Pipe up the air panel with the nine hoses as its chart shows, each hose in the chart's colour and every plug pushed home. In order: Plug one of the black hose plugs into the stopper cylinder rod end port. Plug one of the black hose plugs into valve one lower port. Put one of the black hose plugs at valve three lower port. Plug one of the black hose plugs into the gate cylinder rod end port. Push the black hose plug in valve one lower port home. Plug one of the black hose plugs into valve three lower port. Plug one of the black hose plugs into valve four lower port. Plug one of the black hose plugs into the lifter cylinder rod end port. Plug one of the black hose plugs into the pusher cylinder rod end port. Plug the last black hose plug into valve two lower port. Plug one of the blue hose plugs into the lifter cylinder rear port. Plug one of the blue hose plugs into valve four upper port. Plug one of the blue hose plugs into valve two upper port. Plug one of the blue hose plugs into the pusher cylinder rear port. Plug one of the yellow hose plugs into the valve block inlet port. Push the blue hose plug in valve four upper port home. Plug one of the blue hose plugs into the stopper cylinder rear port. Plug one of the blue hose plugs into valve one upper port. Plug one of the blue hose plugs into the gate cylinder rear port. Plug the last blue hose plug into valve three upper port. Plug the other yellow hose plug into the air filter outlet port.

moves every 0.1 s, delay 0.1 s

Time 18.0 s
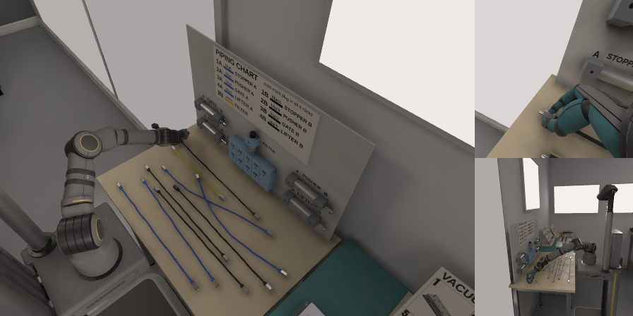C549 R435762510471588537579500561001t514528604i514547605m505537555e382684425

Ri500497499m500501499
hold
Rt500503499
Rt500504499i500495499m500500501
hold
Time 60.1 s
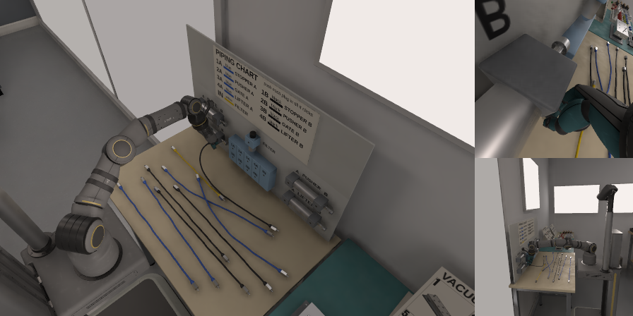C549 R474742489499588548555541427008t511530604i516550605m503551605e408687424

R503499501
R503499502t506529485
R503499502
R503499502
hold
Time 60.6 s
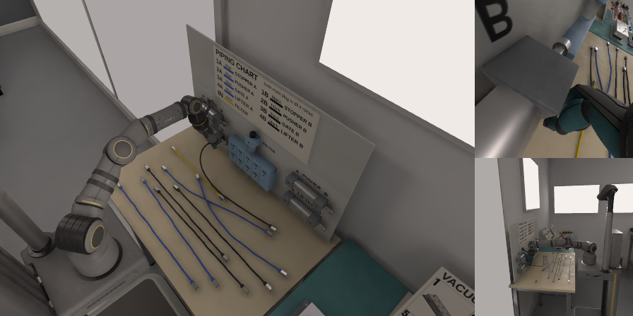C549 R475742489499588548555541427008t511530604i517550605m503551605e409688424

hold
hold
R503500502
hold
R504500503
R504499503
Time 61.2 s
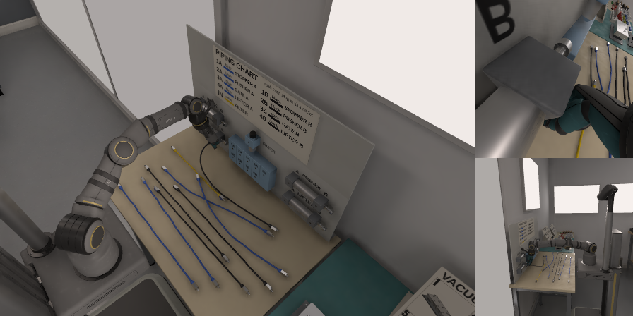C549 R475742489499588548555541427007t511530604i517550605m503551605e410689424

R505499504
hold
hold
Rt508529486
hold
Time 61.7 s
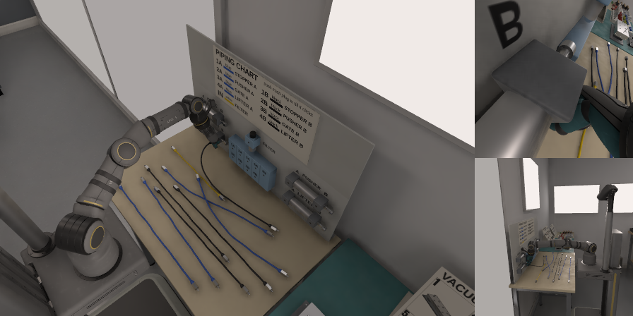C549 R476742490499588548555541427007t511530604i517550605m503551605e411690424

hold
hold
R502499501
R501499500
R500499500
Rt506523490i500484493m500490495
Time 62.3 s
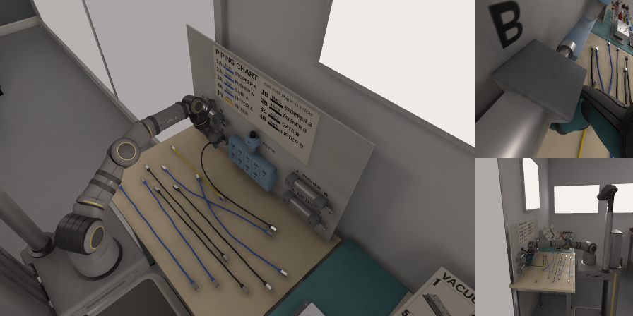C549 R476742490499588548555541427008t512530604i517550605m503551605e411690424

R500499500t502508498i500494498m500497499
Rt499500500i499500500m500501500
Rt499499500i498501500m500502500
Rt499499500i499502500m500502500
Rt500498500i500502500m500502500
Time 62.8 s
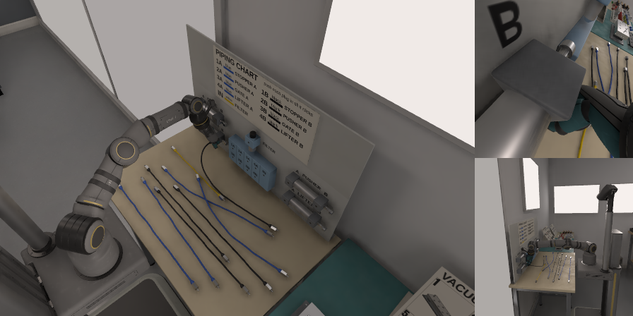C549 R476742490499587548555541427012t511528605i517552606m503553606e410689424

Rt500493500i500505500m500505500
Rt501494500i501505500
Rt501496500i501503500m500502500
Rt501499500i501500500m500499500
Rt501500500
R500499499500500498500
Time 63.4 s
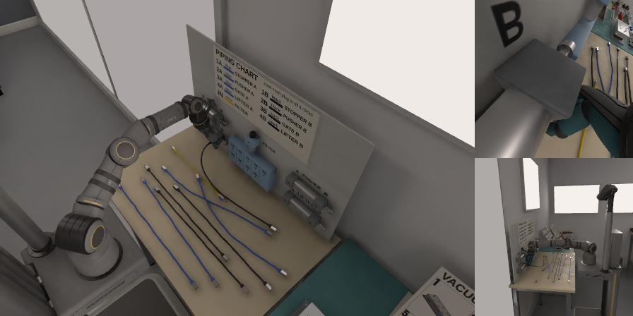C549 R475742490499587549555541427022t512522605i518557606m503557606e410689424

R499498498499500496500
R498497498499501492500
R496496497499501489500
R495495496499501486500
R494494496499501485500
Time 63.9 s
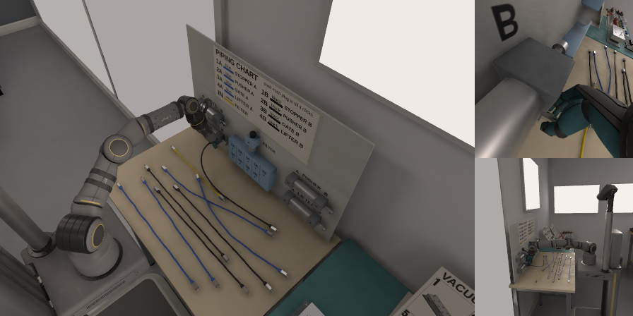C549 R475741490509587548559534426021t512522605i518556606m503556605e403687425

R494494496499501484500
R494494496498500484500
R494495496498500483500
R494495496498501483500
R494495496499501484500
